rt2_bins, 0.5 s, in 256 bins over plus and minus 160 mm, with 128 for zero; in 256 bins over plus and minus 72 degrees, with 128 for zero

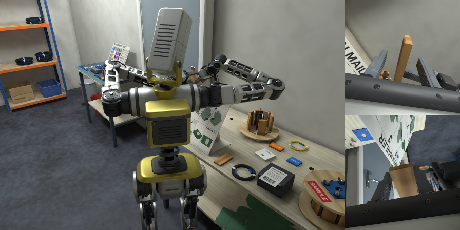R 367 -229 1148, 61 36 -71, -51 86 0, 45. L 406 -205 1170, 50 -87 0, -50 -29 82, 62. Base. Camera -932 86 1620, 88 -11 -46, -13 -99 -2

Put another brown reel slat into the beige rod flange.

0 128 128 128 128 128 128 174 128 128 128 128 128 128 254 128 128 128
